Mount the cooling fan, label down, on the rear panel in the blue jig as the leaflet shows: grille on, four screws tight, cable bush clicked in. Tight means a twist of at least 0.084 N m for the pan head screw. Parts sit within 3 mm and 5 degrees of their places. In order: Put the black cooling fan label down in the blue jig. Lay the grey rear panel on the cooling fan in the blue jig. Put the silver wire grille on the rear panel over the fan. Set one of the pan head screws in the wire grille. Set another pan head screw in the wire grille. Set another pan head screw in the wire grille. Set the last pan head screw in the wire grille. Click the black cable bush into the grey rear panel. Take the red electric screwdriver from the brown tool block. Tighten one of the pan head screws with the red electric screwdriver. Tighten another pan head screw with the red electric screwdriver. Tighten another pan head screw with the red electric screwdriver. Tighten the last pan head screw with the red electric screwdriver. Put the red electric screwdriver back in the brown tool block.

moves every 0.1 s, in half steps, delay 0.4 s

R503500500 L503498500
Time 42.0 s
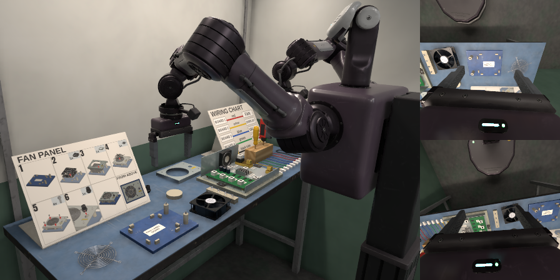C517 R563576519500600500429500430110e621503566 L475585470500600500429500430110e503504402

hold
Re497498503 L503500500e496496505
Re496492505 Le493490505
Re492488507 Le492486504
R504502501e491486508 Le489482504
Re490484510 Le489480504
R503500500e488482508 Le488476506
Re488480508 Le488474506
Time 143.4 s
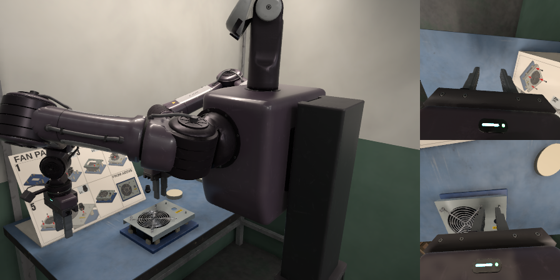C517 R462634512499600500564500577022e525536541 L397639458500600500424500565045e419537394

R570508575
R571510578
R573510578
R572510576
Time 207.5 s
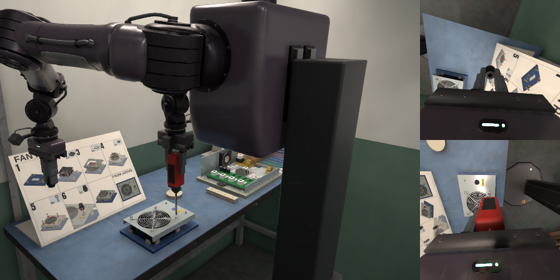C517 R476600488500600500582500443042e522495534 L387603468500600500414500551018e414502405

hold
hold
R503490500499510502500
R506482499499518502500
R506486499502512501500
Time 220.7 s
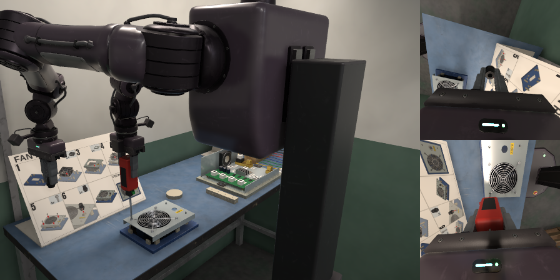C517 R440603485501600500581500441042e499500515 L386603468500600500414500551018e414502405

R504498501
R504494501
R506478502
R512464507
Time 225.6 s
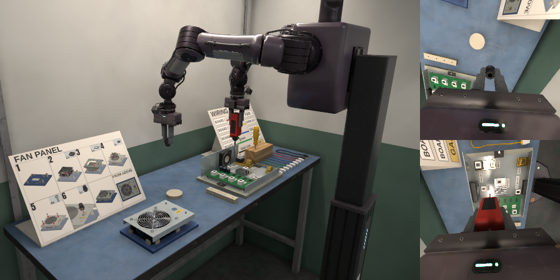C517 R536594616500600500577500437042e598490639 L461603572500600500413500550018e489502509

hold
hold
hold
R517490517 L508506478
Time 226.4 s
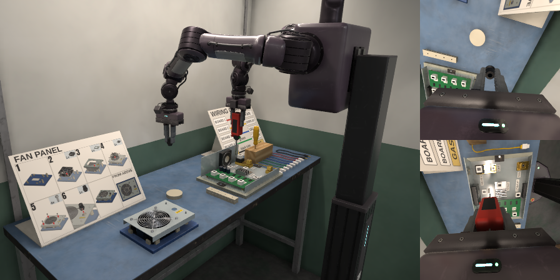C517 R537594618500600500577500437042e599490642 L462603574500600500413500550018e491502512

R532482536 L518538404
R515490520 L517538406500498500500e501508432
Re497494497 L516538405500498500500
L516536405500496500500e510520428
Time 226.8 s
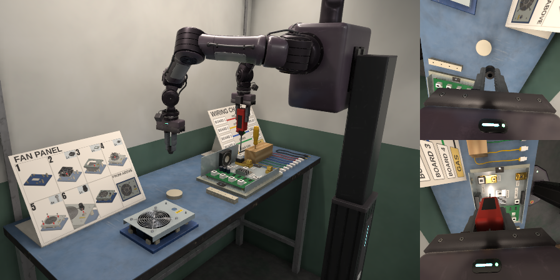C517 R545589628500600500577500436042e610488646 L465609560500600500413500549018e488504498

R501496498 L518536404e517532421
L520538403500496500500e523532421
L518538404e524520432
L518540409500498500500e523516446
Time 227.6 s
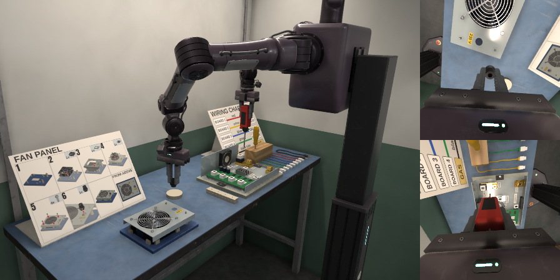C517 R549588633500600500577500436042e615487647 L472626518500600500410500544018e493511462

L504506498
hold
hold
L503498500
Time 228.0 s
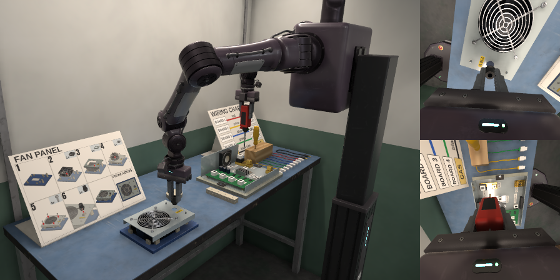C517 R549588633500600500577500436042e615487647 L474636505500600500410500544018e497515456

hold
L500500500
L498502499
L501506498
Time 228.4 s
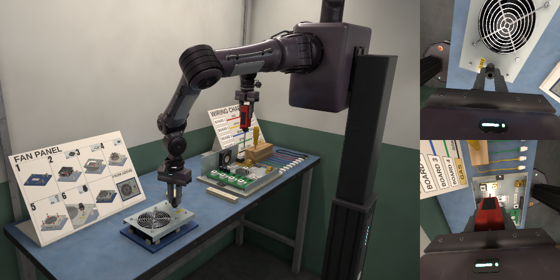C517 R549588633500600500577500436042e615487647 L474637505500600500410500544018e497516456

L501506498
L503506500
L503504500
L503504500
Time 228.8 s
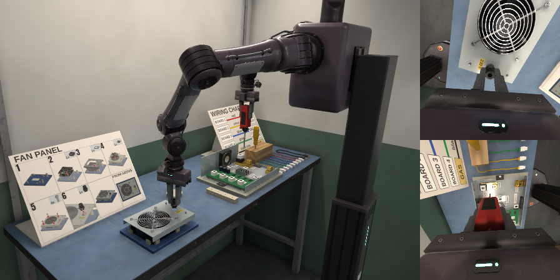C517 R549588633500600500577500436042e615487647 L473638505500600500410500544018e497516456

L503506500
L503506500
hold
hold
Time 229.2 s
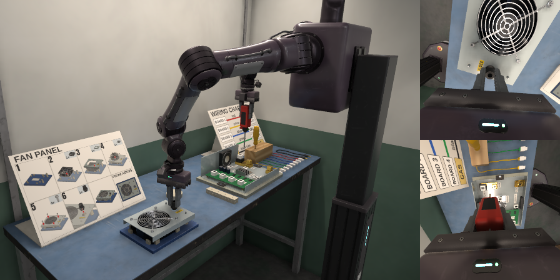C517 R549588633500600500577500436042e615487647 L473640505500600500410500544018e496517457

L503496500
hold
L503500500
L503504500
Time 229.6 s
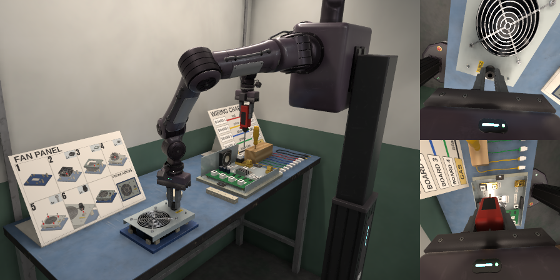C517 R549588633500600500577500436042e615487647 L473641505500600500410500544018e496517458

L503506500
L503506500
R503496500 L503508500499500502500
hold
L501504498
L501500498
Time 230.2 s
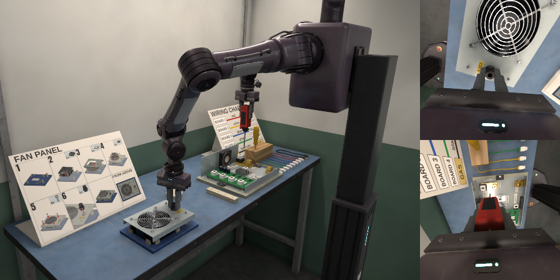C517 R549588633500600500577500436042e615487647 L473642505500600500410500544018e496518458

L503496500
L503492500
L503490500
hold
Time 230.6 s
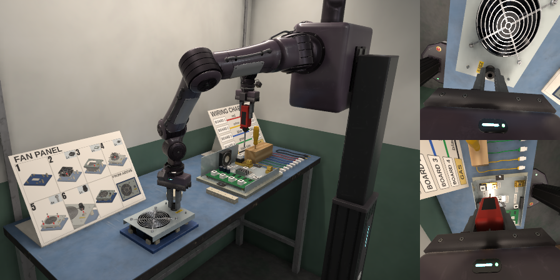C517 R549587633500600500577500436042e615487647 L473642505500600500410500544018e496518458

L503492500
hold
hold
L502498501499500502517
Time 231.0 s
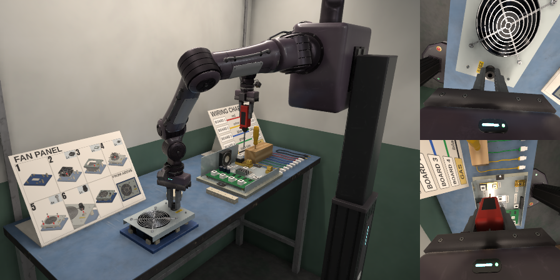C517 R548588633500600500577500436042e615487647 L473641505500600500410500544018e496517458

L503500500
hold
R506496502 L501494498
R515484517 L501482498
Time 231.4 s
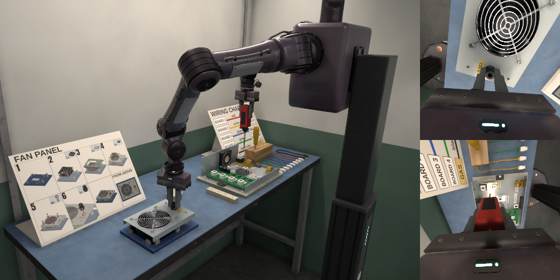C517 R549587633500600500577500436042e615487647 L473641505500600500410500544018e496517458

R525470533 L504468498
R538456552 L510454498
R548448565 L518444491
R550444569 L532438477
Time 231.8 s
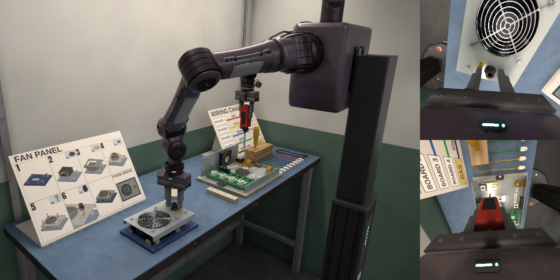C517 R549587633500600500577500436042e615487647 L473641505500600500410500544035e496517458

R550444569e551482498 L546440465
R549444570e545482495 L543450466
R549448570e539488496 L531466474
R549466576e535496498 L516482487
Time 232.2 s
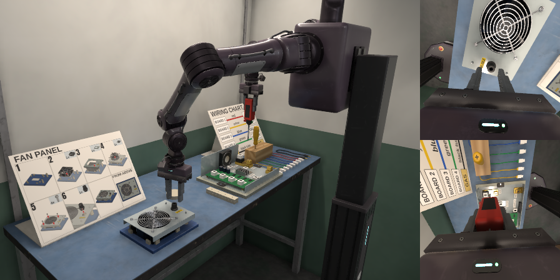C517 R556579644500600500577500436042e626484648 L475632504500600500410500544035e499514452

R551488580500502500500e528504500
R548520575e520514504
R544548564e511522506
R538570552e501528508
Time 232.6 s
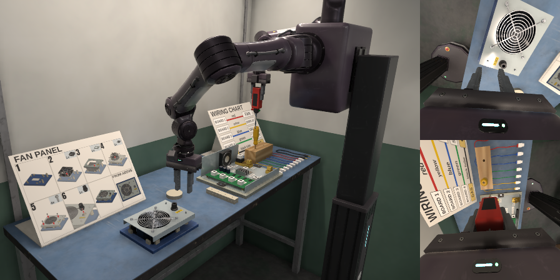C517 R566567659500600500577500436042e638481648 L483621497499600500410499544035e507510440

R531578541e496540512
R526584534e497552513
R523584529e493554512
R513570519e492548509
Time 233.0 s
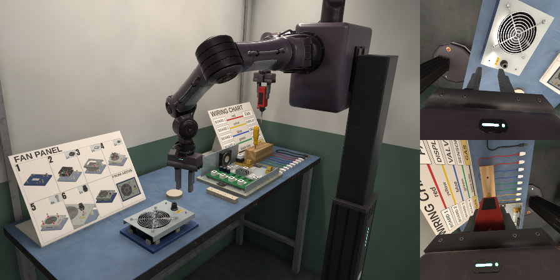C517 R576572676500600499576499435042e643484648 L483621497500600499410500544035e508510440

R505550507502500501500e492538507
R503524500e490516502
Re492504501
hold
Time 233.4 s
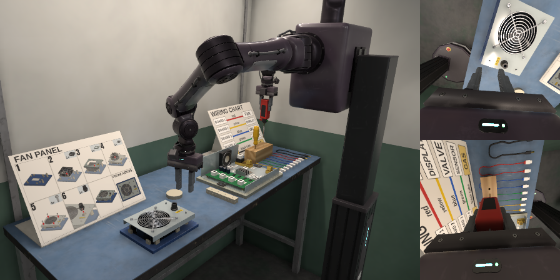C517 R582590684500600499576499435042e643494651 L483621497500600500410500544035e508510440

hold
hold
hold
hold
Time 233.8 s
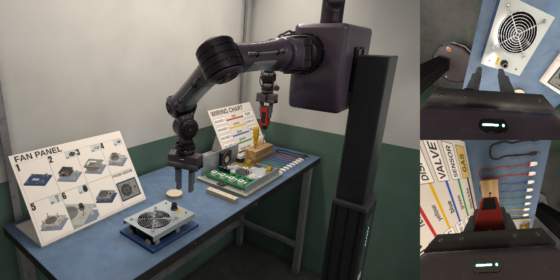C517 R583598686500600500576500435042e643499652 L483621497500600499410500544035e508510440

R500496497 L500500497
hold
hold
hold
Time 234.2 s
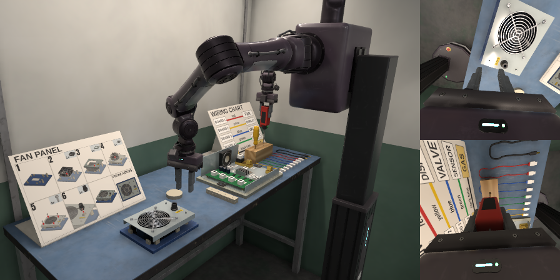C517 R583598686500600500576500435042e643499652 L483621497500600499410500544035e508510440

R503504497
R504512495
R505516497
R504514498
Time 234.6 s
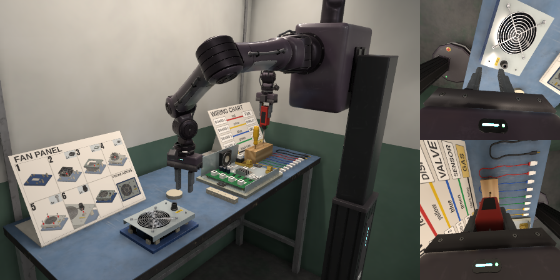C517 R582598685500600500576500435042e643499652 L483621497500600499410500544035e508510440

R501514498
R501520496
R501528496
R501536498
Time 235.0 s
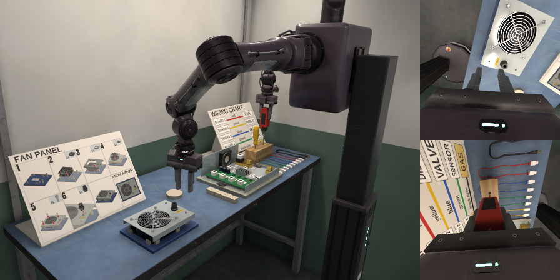C517 R583600685500600500576500435042e642500652 L483621497500600499410500544035e508510440

R501540498e485528503
R503536497
R503524497
R501514496
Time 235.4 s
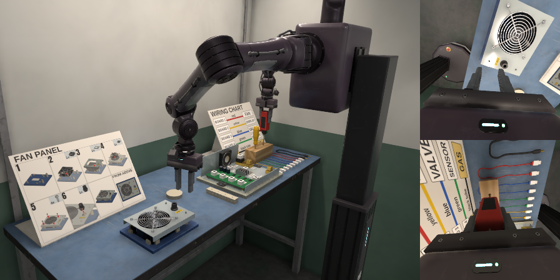C517 R583606685500600500576500435042e641502652 L483621497500600499410500544035e508510440

R501506496
hold
hold
R503498497499500502523
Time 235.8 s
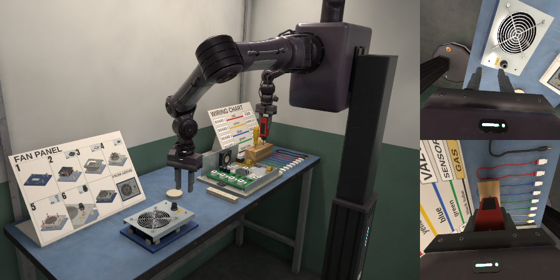C517 R583614685500600500576500435042e639507652 L483621497500600499410500544035e508510440

hold
hold
hold
R501498498
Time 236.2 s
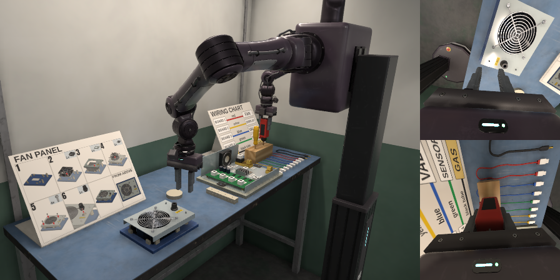C517 R583615685500600501576500435042e639507652 L483621497500600499410500544035e508510440

hold
R503496500
R503478500
R501456498
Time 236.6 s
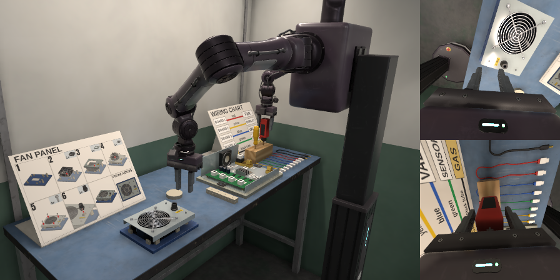C517 R583615685499600500576501435065e639507652 L483621497500600500410500544035e508510440

R501442498
R504434498
R505430497
R509428492
R529430477
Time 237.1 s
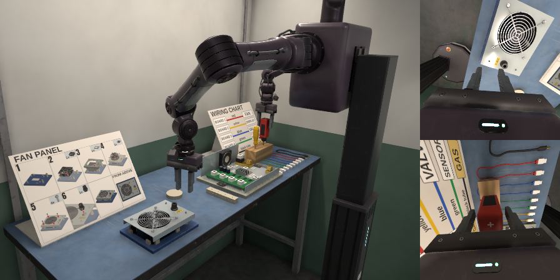C517 R582610685499600500576501435065e640506652 L483621497500600499410500544035e507510440

R546436463
R546448463
R534462474
R517482485
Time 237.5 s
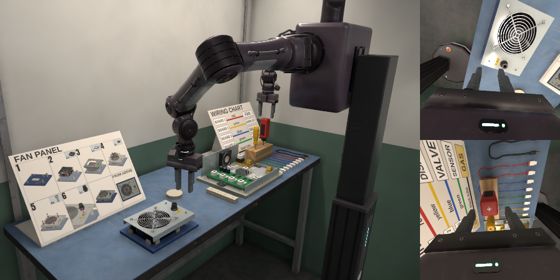C517 R583595684499600500576501435065e646501651 L483621497500600500410500544035e507510440

R504496495
hold
R501500498
hold
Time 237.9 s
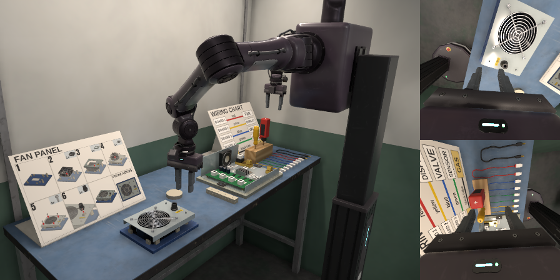C517 R592584677499600500576501435065e658500648 L483621497500600500410500544035e507510440

hold
R505496497
hold
hold
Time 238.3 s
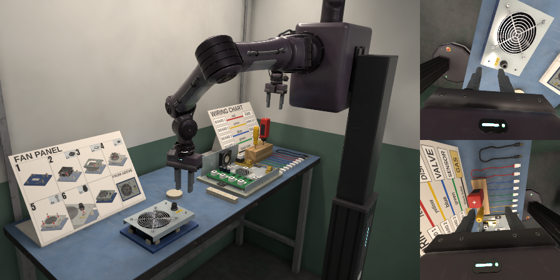C517 R592584677499600500576500435065e659500648 L483621497500600499410500544035e507510440

hold
hold
hold
hold
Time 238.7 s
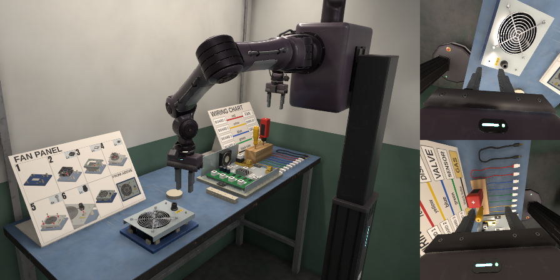C517 R593583677499600500576501435065e659500648 L483621497500600500410500544035e507510440

hold
hold
hold
hold
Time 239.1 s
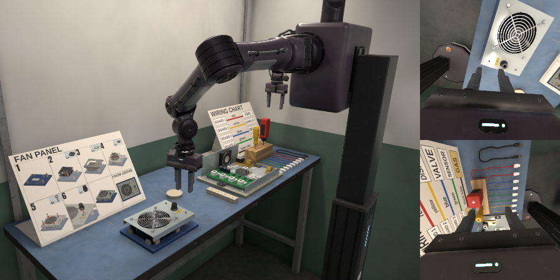C517 R593583677499600500576500435065e659500648 L483621497500600500410500544035e507510440

hold
hold
hold
hold
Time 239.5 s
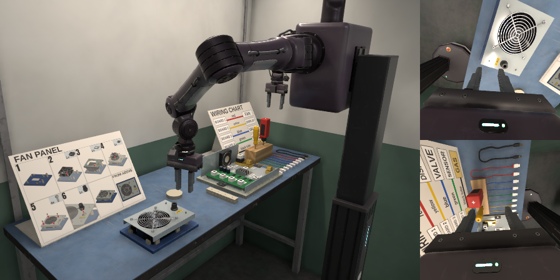C517 R593583677499600500576501435065e659500648 L483621497500600500410500544035e507510440

hold
hold
hold
hold
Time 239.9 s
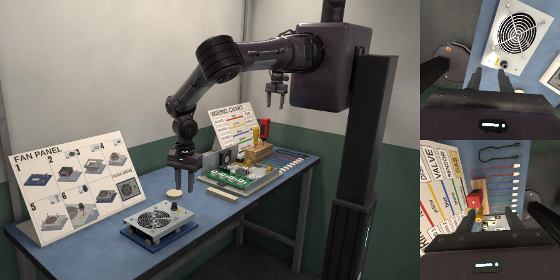C517 R593583677499600500576501435065e659500648 L483621497500600500410500544035e507510440

done
